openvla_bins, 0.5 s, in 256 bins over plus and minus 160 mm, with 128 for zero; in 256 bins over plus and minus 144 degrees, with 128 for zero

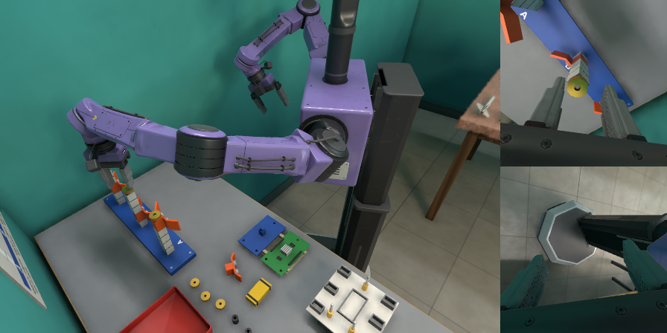R 97 -238 1156, 52 71 47, 78 -17 -60, 94. L -367 45 829, 6 77 64, -100 2 7, 46. Base. Camera 758, -6 -76 -64

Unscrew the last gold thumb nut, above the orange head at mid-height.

128 128 128 128 128 128 255 100 154 89 131 168 161 125 128 128 128
